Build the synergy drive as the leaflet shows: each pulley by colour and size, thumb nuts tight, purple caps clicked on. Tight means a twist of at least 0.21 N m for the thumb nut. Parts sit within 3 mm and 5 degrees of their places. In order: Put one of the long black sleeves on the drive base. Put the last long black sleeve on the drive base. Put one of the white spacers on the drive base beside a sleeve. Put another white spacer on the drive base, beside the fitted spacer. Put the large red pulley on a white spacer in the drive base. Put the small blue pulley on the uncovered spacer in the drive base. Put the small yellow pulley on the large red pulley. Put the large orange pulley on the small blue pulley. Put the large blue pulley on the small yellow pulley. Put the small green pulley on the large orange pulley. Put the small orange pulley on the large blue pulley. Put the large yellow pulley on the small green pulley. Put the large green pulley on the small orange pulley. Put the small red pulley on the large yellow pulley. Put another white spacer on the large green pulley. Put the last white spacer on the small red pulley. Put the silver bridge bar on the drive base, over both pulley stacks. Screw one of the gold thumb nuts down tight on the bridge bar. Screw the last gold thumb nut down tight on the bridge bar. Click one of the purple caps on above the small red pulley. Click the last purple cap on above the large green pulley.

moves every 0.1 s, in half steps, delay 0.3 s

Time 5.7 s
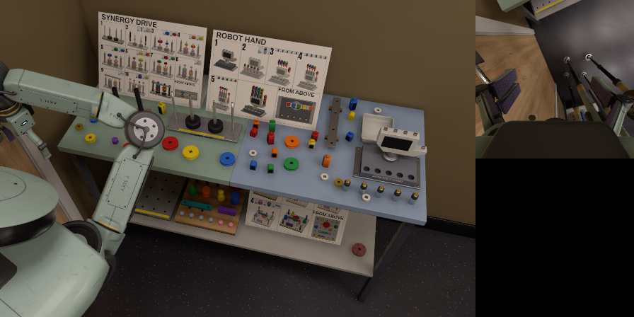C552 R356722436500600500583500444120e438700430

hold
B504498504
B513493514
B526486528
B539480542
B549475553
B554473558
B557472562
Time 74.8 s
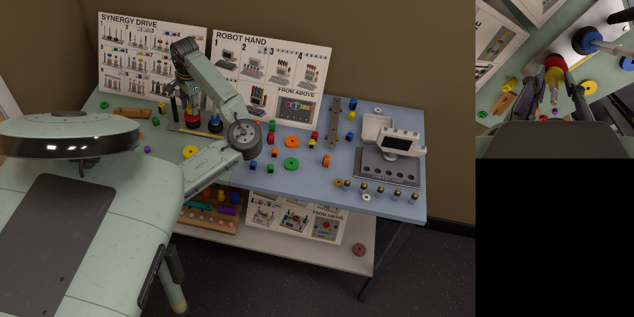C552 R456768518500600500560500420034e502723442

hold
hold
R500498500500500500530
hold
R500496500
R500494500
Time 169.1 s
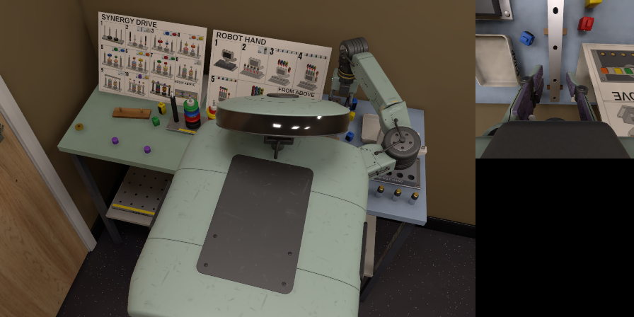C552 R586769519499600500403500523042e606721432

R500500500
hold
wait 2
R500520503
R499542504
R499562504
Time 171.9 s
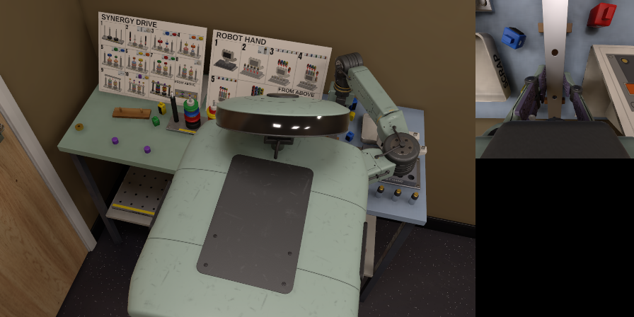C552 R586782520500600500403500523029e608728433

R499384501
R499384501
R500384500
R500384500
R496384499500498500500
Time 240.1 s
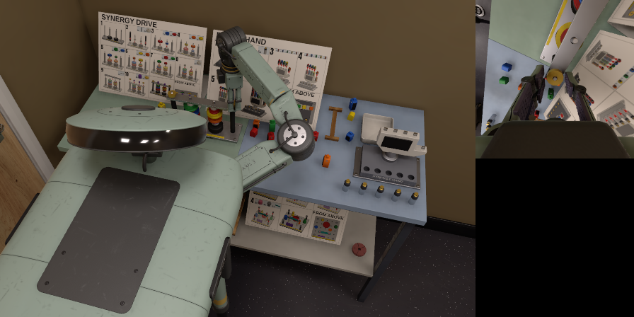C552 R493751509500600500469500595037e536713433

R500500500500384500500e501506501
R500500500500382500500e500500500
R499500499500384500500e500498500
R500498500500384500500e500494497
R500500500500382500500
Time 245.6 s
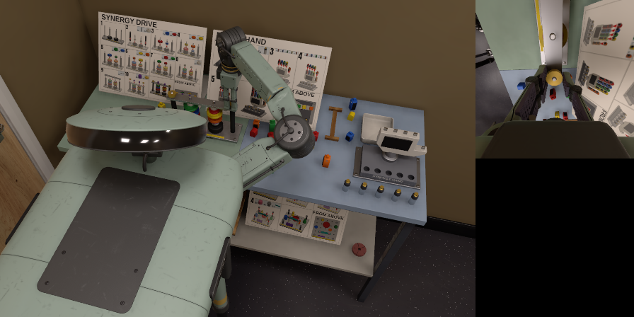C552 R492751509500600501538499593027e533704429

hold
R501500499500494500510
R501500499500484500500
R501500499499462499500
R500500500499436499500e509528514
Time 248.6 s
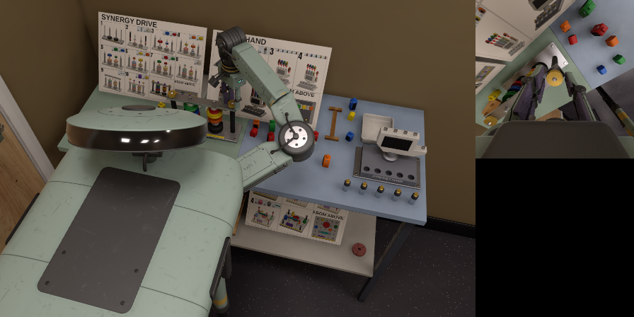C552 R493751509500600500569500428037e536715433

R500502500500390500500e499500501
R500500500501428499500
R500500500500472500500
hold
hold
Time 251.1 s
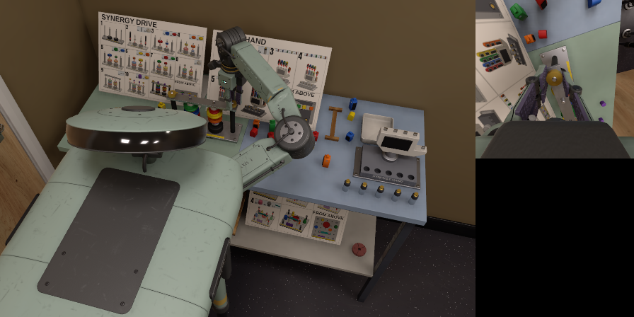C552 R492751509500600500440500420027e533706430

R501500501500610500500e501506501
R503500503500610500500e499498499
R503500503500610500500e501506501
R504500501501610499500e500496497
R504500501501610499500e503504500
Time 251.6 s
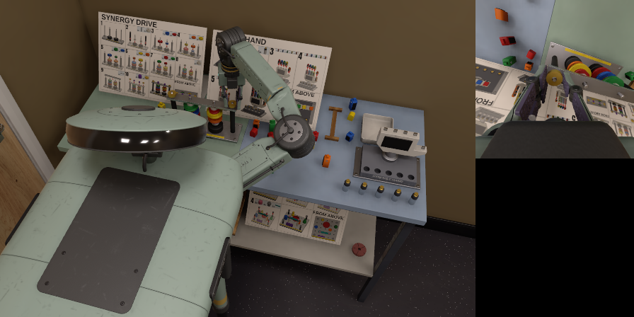C552 R492752509500600500400500504027e533706430

R503500500501610499500e500496497
R503500500500608500500e501504501
R503500500500608500500e500496497
R503500500500608500500e501506501
R503500500500608500500e500496494
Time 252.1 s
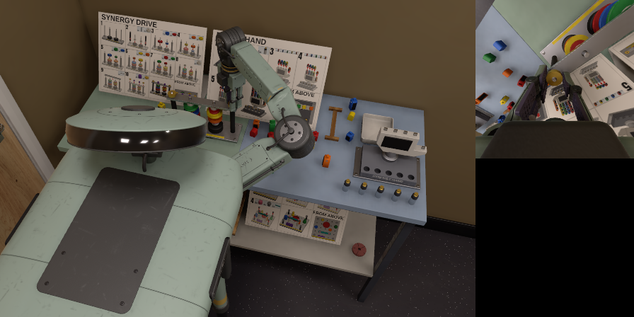C552 R492752509500600500448500585027e534706430

R503500500500608500500
R503500500500604500500
R503500500499566499500
R501500499499526499500
hold
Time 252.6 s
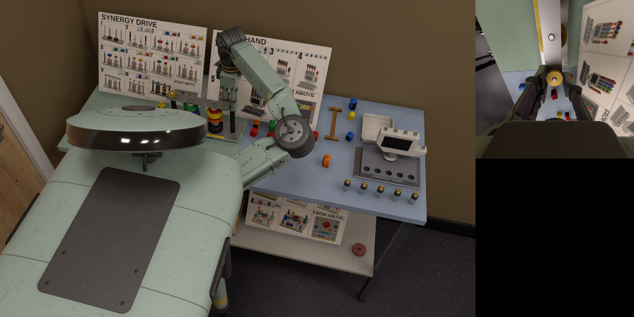C552 R492752509500600500540500592027e533704429

hold
R501500499500494500510
R501500499500484500500e506512503
R501500499500462500500
R500502500500436500500
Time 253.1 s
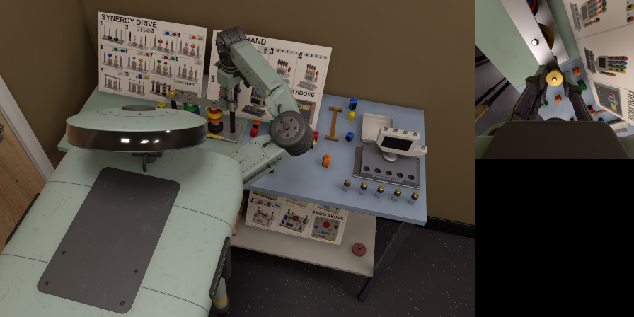C552 R492752509500600500565500576027e531701428

R500502500499410499500
R500500500500394500500
R500500500500384500500
R500500500500384500500e511542518
R500500500501384499500
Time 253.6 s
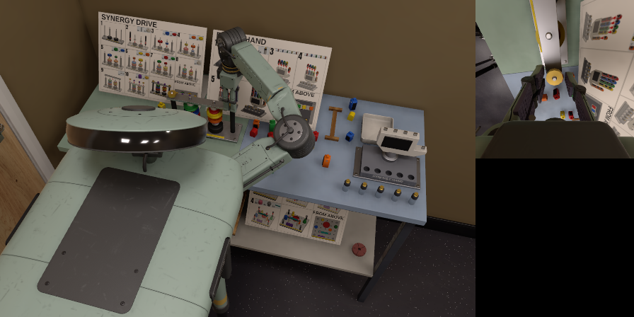C552 R493752509500600500528500596037e533706430

R499500501500384500500e503516508
R500500500500384500500
R500500500499382499500e499494499
R500502500500382500500e499496499
R500500500500384500500e500496497
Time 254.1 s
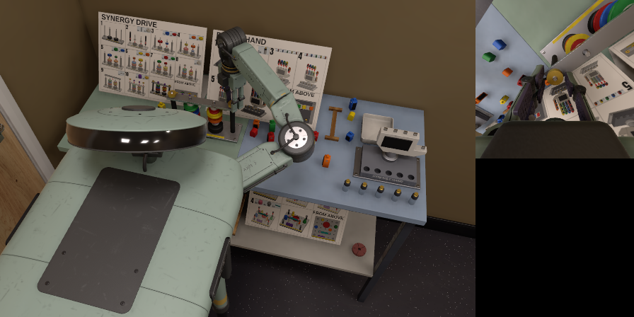C552 R493752509500600500432500573037e536715433

R500500500500384500500e501504501
R500500500500382500500e499496499
R500500500500382500500e499496499
R500500500500382500500e501504501
R500498500500382500500e500500500
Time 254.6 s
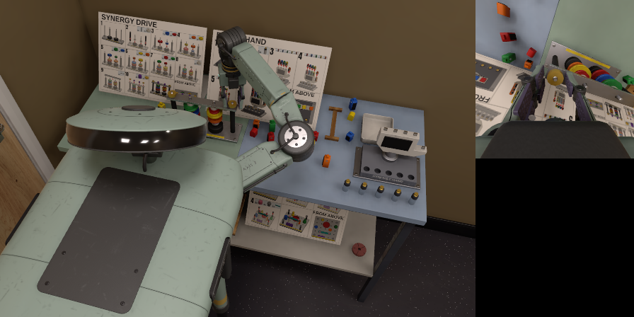C552 R493752509500600500402500478037e536715434

R500500500500384500500e500502500
R501500499500384500500e500496497
R500500500500384500500
R500500500500384500500e499496499
R500502500500384500500e500500500
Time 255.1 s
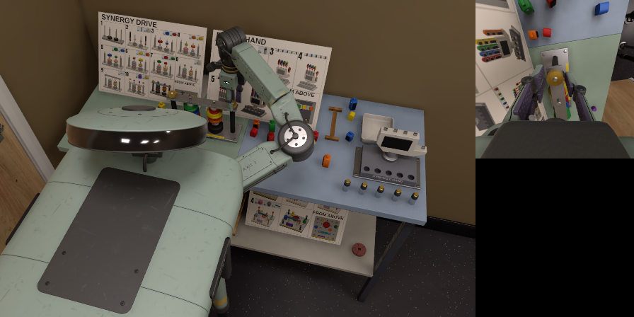C552 R493752509500600500471500404037e536715434

R501500499500382500500e498490496
R500500500500382500500e500502503
R500500500500384500500e500498497
R499500501500384500500e499500501
R500500500501382499500
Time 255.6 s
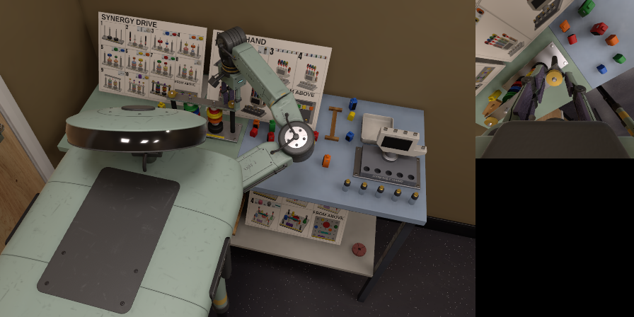C552 R492752509500600500568500427037e536715433

R500500500500388500500
R500500500500428500500
R500500500500474500500
hold
hold
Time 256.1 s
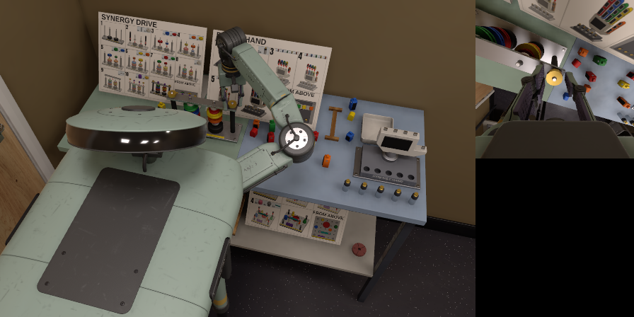C552 R493752509500600500598500522037e536718435

R500500500500506500463
R500500500500516500500
R500500500500538500500
R500500500500562500500
R501500501500590500500
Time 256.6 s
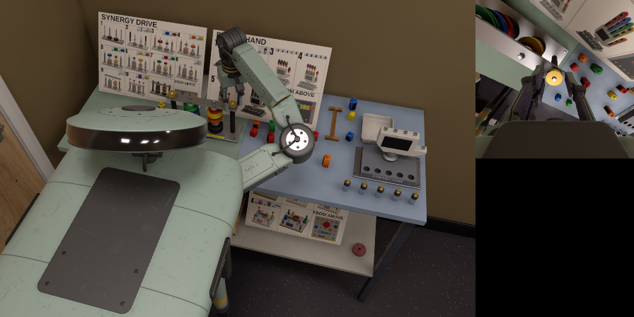C552 R493752509500600500595500532037e537719435

R501500501500608500500e491458483
R501500501500618500500
R501500501500618500500
R501500501500618500500
R501500501500618500500e494482495
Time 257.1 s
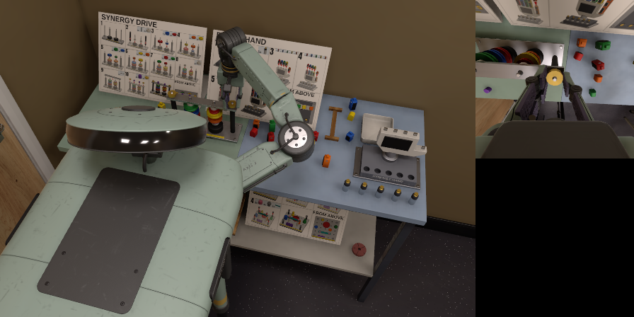C552 R492752509500600500596500471027e536713433

R503500500500618500500e499494499
R503500500500616500500e501504501
R503500500500616500500e499496499
R503500500500620500500e500500500
R503500500500618500500e499496499
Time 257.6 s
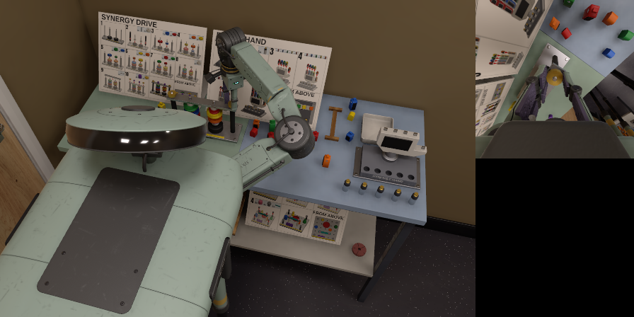C552 R492752509500600500523500403027e534706430

R503500500500618500500e500502500
R503500500500616500500e503508503
R503500500500618500500e501502501
R503500500500616500500e500500500
R501500499500618500500e500496497
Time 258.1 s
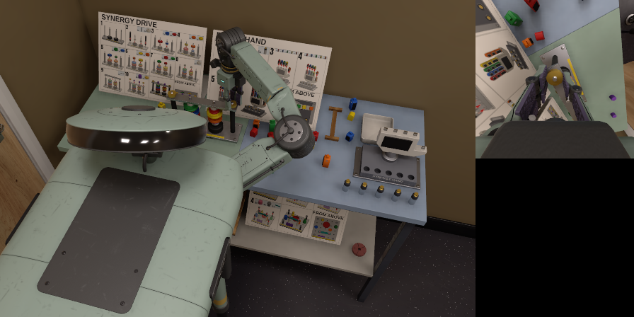C552 R492752509500600500428500431027e533706430

R501500499500616500500e501500499
R501500499500614500500e500496497
R501500499500616500500e501502499
R501500499500620500500e500498497
R501500499500618500500e503508500
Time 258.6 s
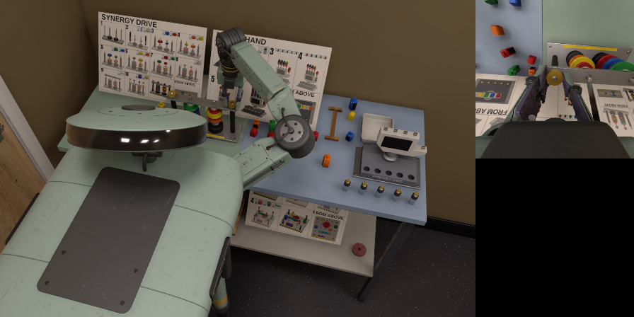C552 R492752509500600500404500528027e534706430

R500500500500618500500e500498497
R500500500500616500500e503504500
R500500500500616500500e498494496
R500500500500616500500
R500500500500608500500e497488492
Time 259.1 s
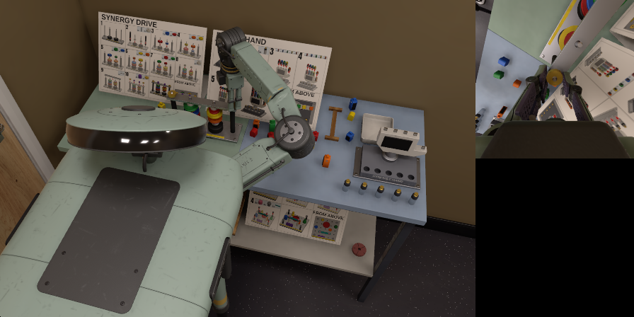C552 R492752509500600500476500597027e534706430

R500500500500570500500e504508501
R501500501500528500500
hold
hold
R501500501501494499510
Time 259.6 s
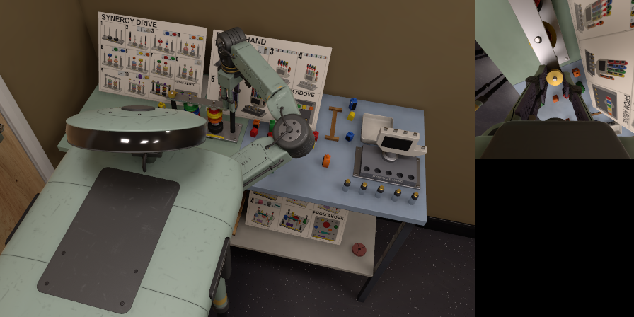C552 R492752509500600500562500578027e533705429

R501500501501484499500
R500500500500462500500
R500500500500436500500
R500500500500410500500
R500500500500394500500
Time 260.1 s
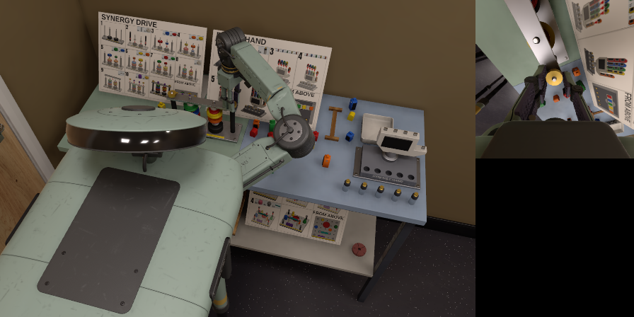C552 R493752509501600500561499580033e533705430

R500502500500386500500e510542519
R500500500500384500500e505526512
R500500500499384499500e502512507
R499498499499382499500e500506506
R499500499500382500500e500498500
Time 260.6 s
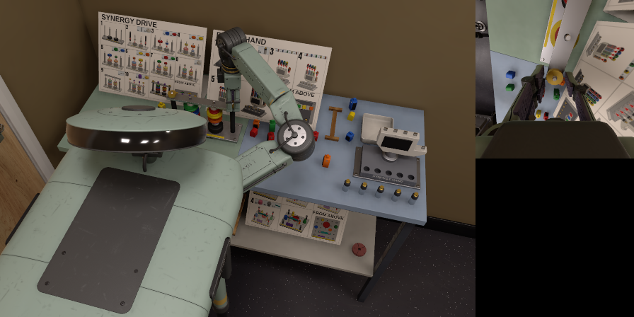C552 R493752509500600500485500599037e536713433

R500502500500384500500e500498497
R501500501500384500500e498492496
R500500500500384500500
R500500500500382500500e500498500
R500502500500382500500e501502499
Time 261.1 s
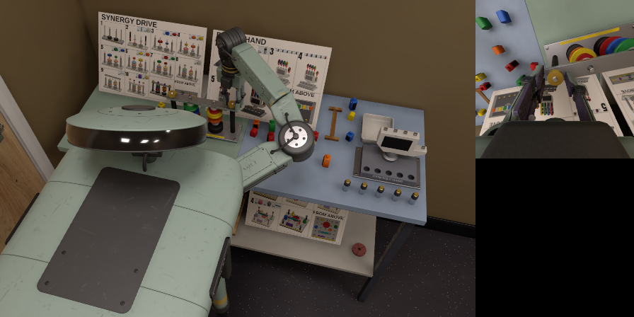C552 R493752509500600500407500537037e536715433

R500500500500384500500e498490496
R500500500500384500500
R500498500500384500500e499500501
R500500500500384500500e499500501
R500500500500384500500e497490497
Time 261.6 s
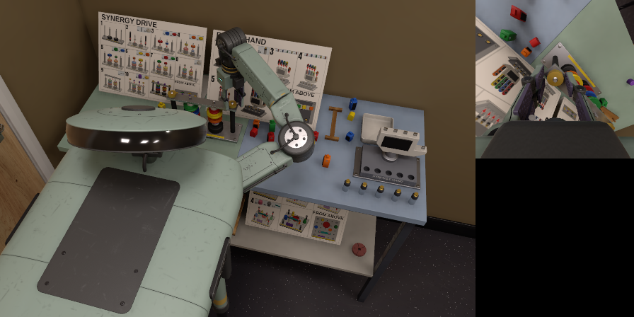C552 R492752509500600500422500438037e536715433

R500500500500384500500e500498500
R500500500500382500500e500504503
R500500500500382500500e500500500
R500500500500382500500e499500501
R500500500500384500500e499494499
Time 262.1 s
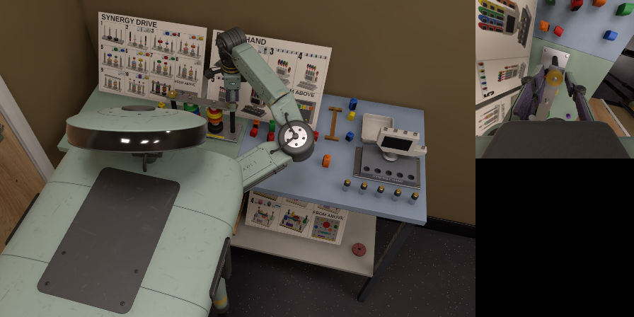C552 R493752509500600500513500401037e536714433

R500500500500384500500
R500500500501382499500e500498500
R500500500500384500500e500502500
R501500499499392499500
R500500500500428500500
